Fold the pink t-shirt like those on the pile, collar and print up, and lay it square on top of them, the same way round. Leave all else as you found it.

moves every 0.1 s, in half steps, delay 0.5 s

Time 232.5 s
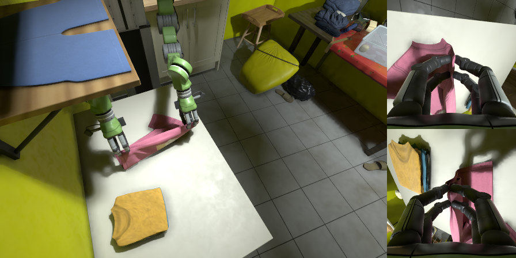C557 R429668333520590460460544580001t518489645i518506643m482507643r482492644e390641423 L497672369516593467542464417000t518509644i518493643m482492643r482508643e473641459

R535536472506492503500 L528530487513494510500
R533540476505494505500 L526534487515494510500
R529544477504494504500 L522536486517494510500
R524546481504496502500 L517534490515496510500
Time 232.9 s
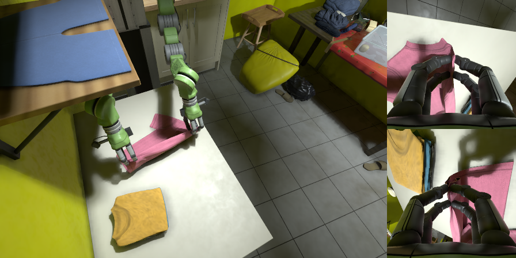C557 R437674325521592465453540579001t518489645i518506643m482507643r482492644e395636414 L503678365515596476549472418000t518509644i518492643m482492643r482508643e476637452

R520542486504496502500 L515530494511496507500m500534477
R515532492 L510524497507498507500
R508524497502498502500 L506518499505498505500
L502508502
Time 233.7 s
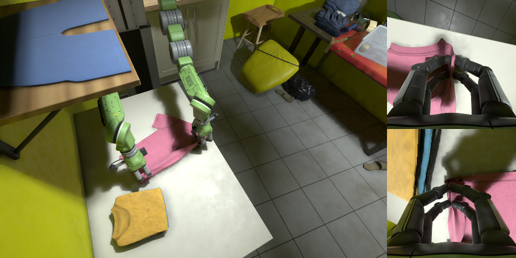C557 R448691315518595474445531578001t518489645i518506643m482507643r482492644e403625401 L511692360503600495558494418000t518509644i518492643m482491644r482508643e485622436

hold
hold
R498500504 L497498506
hold
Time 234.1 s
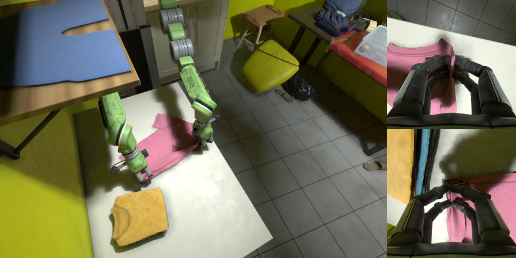C557 R448691315518595475445531578001t518489645i518506643m482507643r482492644e404624401 L511692360503600496558495419000t518509644i518492643m482491644r482508643e485622436

hold
hold
hold
R500496504t500524486i500472482m500470481r500532479 L500496504t500478487i500530481m500530481r500470481
R500494502t500509495i500489494m500488494r500514492 L500494504t500493495i500513493m500513493r500487493
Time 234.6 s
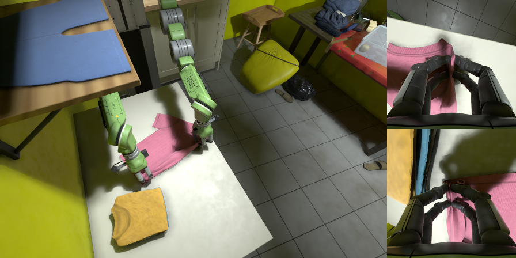C557 R448692315518595475445531578001t518489645i518506643m482507643r482492644e403625401 L511693360503600496558495419000t518509644i518492643m482491644r482508643e485622436

Rt500491501i500511503m500510502r500491501 L502494502t500510501i500490502m500491501r500510502
R500494500t500485501i500520503m500519503r500483502 L504492498t500517502i500482503m500483503r500518503
R500490498t500484502i500522504m500521504r500481503 L507488493t500518503i500478504m500480503r500521504
R502484496t500491501i500513502m500513502r500488502 L507484491t500509502i500487502m500488502r500512502
R502476498t500498500i500504500m500504500r500496500 L507476491i500496500m500496500
R500468498 L505468493t500499500r500499500
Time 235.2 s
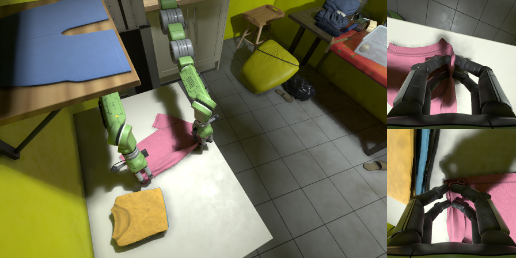C557 R448691315518595475445531578002t518489645i518507643m482507643r482491644e404624401 L511692360503600496558495419002t518510644i518493643m482491644r482508643e485622436

R500458500t500501500i500499500 L504458496i500501500m500501500r500499500
R498452502 L502454502
R498450504 L499452508
R497456506 L495456509
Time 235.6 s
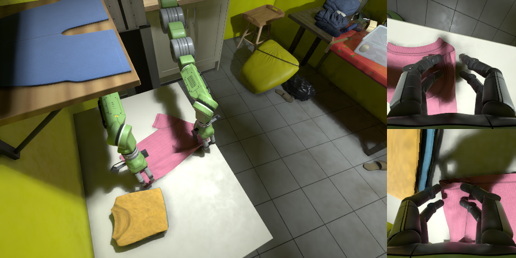C557 R449690314518595475445531578038t518473647i518527647m482527647r482474647e404622400 L512690358503600496558495419038t518527647i518473647m482473646r482527647e486617433

R500472504 L495472507
hold
hold
hold
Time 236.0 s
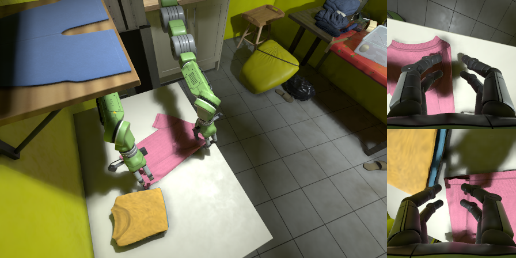C557 R449681313518595475445531577036t518474647i518526646m482526646r482474646e404621400 L513682356503600496558495419036t518526647i518474647m482474646r482526647e487615433

R495498509t500503500i500497500m500498500r500502500 L488498513t500497500i500503500m500502500r500497500
R488498519502498502500t500505500i500495500m500496500r500504500 L475496523500498500500t500496499i500505499m500505499r500495499
R479498526505498505500m500496500r500504500 L462498534t500486496i500519494m500519494r500480494
R472498529507496505500t500504499i500494499m500495499r500505499 L451496541500498500500t500499500i500501500m500501500r500498500
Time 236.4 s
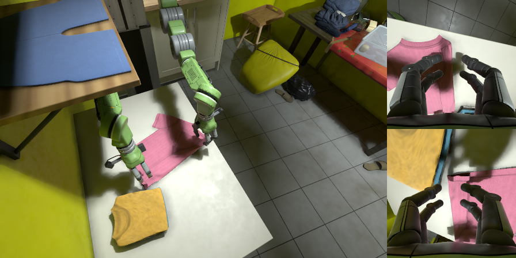C557 R449677314518595475445531578036t518474647i518526647m482526646r482474646e404619400 L513677357503600496558495419036t518526647i518474647m482474646r482526647e486614433

R466500534509496507500t500512496i500483494m500483495r500517495 L438498551500496500500t500491497i500513496m500512496r500487496
R461500538511496509500t500502500i500497500m500498500r500502500 L427498556t500505502i500493503m500493503r500508503
R459500542513496510500t500496502i500505502m500504502r500496502 L420500561502496500500
R459500543513496510500t500493502 L418500561502494500500i500491503
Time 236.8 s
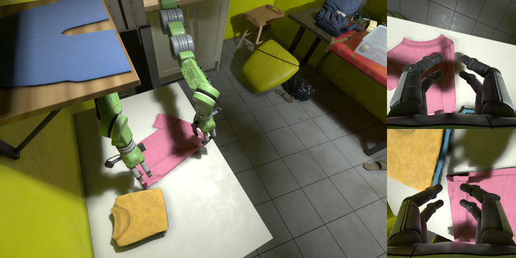C557 R447677315517596476444530577029t518478647i518523647m482524646r482476646e403621401 L510677359503600496559495419029t518523646i518478646m482478646r482522646e484620437

R461502544513496510500m500504501r500496501 L419502559504494502500
R463504542513496510500 L419504559504496502500
R465512540511496507500 L421510559504496502500m500499500
R465518538509496507500 L425518560506496503500
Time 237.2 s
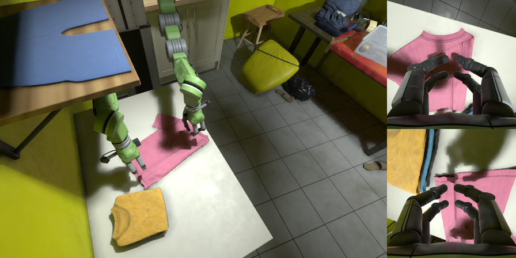C557 R440677322513598483441522578014t518484645i518514645m482515645r482485645e400624404 L496677369503600495560494420018t518518645i518484645m482484645r482515645e475630448

R465526538509496507500 L425526556
R468532534507498507500 L427532552505498505500
R472534533507498507500 L436534547
R479528528505498507500 L449532542504498502500
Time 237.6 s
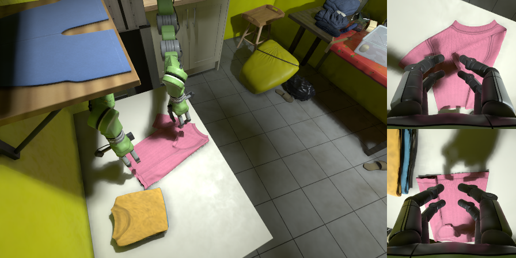C557 R432678331507599491437511577026t518479646i518520647m482521647r482479647e397627408 L480677381503600496563495423028t518522647i518478647m482479646r482521647e468637460

R485520522505498505500 L462526534504498502500
R490514515 L473518523
R493506509 L486508513
L495502505
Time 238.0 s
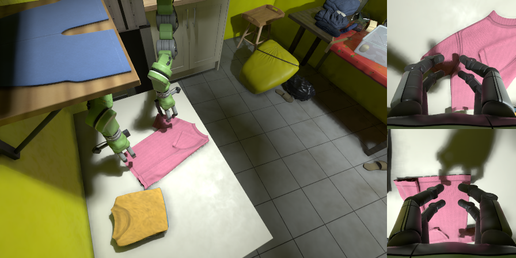C557 R425684338503600497435505576026t518479646i518521647m482521647r482479647e394631412 L464683392501600498565498424028t518522647i518478647m482478646r482522647e463642469

R500498502
hold
hold
hold
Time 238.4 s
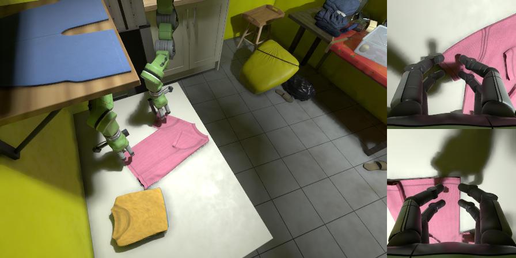C557 R422688342500600500434501575026t518479646i518521647m482521647r482479647e393633414 L457688398500600500566500425028t518522647i518478647m482478646r482522647e461645473

hold
L502498500
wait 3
R502502500 L502504498
R504508498 L502510496
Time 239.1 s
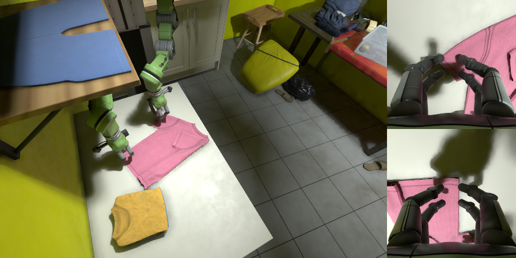C557 R422688342500600500434500576026t518479646i518521647m482521647r482479647e393633414 L457688398500600500566500425028t518522647i518478647m482478646r482522647e461645473

R504516498 L505516495
R504520500 L505522495
R502524504 L502524496
R502520504 L500522500
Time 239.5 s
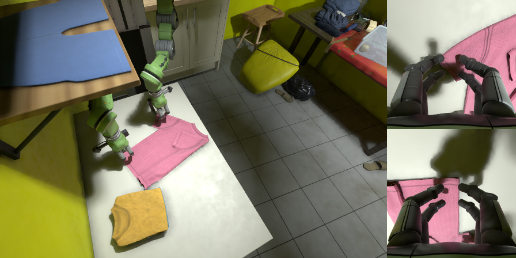C557 R422688342500600500434501576026t518479646i518521647m482521647r482479647e393633414 L457688398500600500566500425028t518522647i518478647m482478646r482522647e461645472

R502516504 L500518504
R500512502 L502512502
L502508504
hold
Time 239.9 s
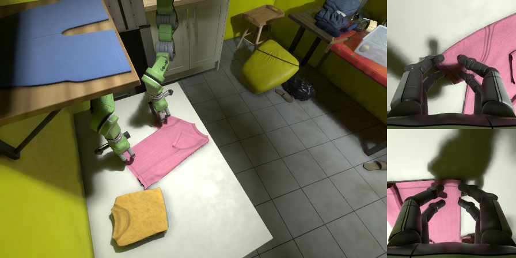C557 R423693341500600500434500576026t518479646i518521647m482521647r482479647e394634414 L458693396500600501566500425028t518522647i518478647m482478646r482522647e461647471

R500506502i500501500 Lr500501500
L502508502
Rt500502500i500497500m500498500r500502500 Lt500497500i500503500m500502501r500497500
Rt500504500i500495500m500496500r500504500 Lt500495500i500505500m500504500r500496500
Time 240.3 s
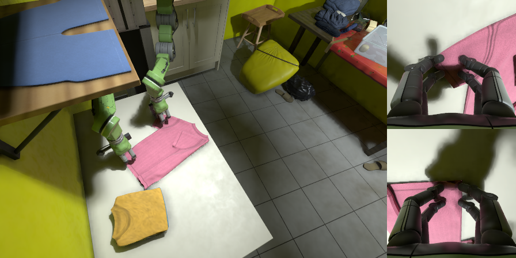C557 R423695342501600499434501576026t518479646i518520647m482521646r482479646e394635414 L458694396500600500566500425028t518522647i518478647m482478646r482521647e461648472

Rm500496500 Lm500504500r500496500
Rt500504500i500497500m500496500r500504500 Lt500496500i500504500m500504500r500496500
Rt500505498i500492497m500492497r500508497 Lt500495498i500506498m500506498r500494498
Rt500517493i500475488m500476489r500524489 Lt500484493i500523490m500523490r500477490
Rt500525487i500464478m500464479r500536479 Lt500475487i500535480m500535481r500465480
Ri500471483m500471483r500529483 Lt500479489i500530482m500529483r500470482
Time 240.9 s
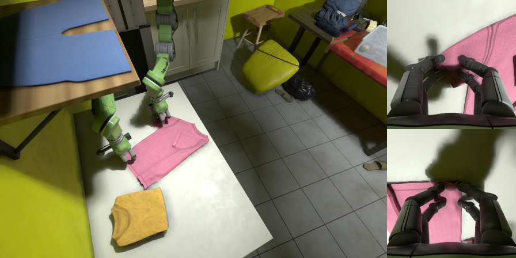C557 R423695342501600499434501576020t518482646i518517646m482519646r482481646e394635414 L458695396500600500566500425021t518518646i518481646m482481646r482519646e461648472

Rt500522487i500469480m500469480r500531480 Lt500478488i500530481m500531481r500469480
Rt500523487i500468479m500468480r500532480 Lt500478487i500531479m500531480r500468479
Rm500468479r500532479 Lt500477487i500532479m500532480
Rt500524486i500468478
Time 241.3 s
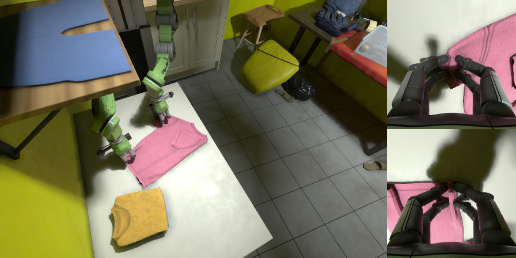C557 R423695341501600499434501576001t518490643i518507642m482508643r482492642e394635414 L458695396500600500566500425000t518509643i518493642m482492642r482508643e461648472

Rm500467478
Lm500532479r500467478
Lt500477486i500533478
R500498504 L500498504
R499492508 L499492506
R495484511 L499486508
R492478513 L499480510
R490480519500502500500 L498480514500502500500
R487488525500506500500 L496486516500506500500
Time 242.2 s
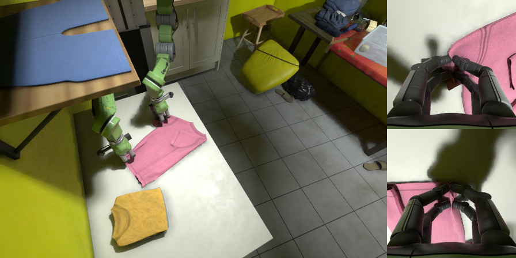C557 R423695342500600500434501576000t518490644i518506643m482508643r482492643e394635414 L458695397500600500566500425000t518508643i518493643m482493643r482508643e461648472

R487494529500508500500 L496492520500508500500
R486496531502510500500 L497494522500508500500
R486496533502510502500 L497496522500510500500
R484496536500510500500 L497496522500510500500
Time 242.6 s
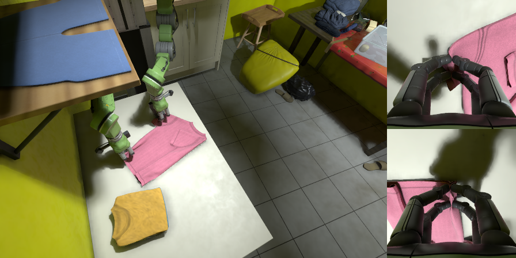C557 R421692344501600499435501576000t518490644i518506643m482508643r482492643e392635416 L458692398500600500565500424000t518508643i518493643m482493643r482508643e461647473

R481498538500508500500 L497496524502510500500
R479498538502508500500 L497498526502510500500
R479498538502510500500 L497498526500510500500
R477498538500510502500 L497500526500508500500
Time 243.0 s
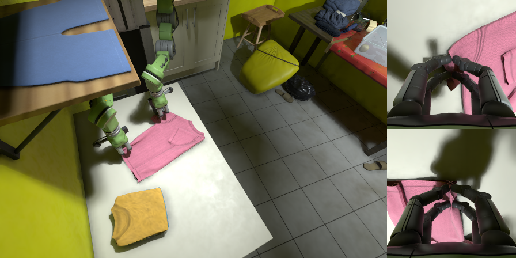C557 R418691350500600500440501580000t518490644i518506643m482508643r482492643e390638422 L457691402500600500560500420000t518508643i518493643m482493643r482508643e461647477

R480498536500508502500 L497498524500508500500
R482498530502506500500 L497498522500508500500
R485498526502506500500 L498498518500506500500
R490498521 L497498512500504500500
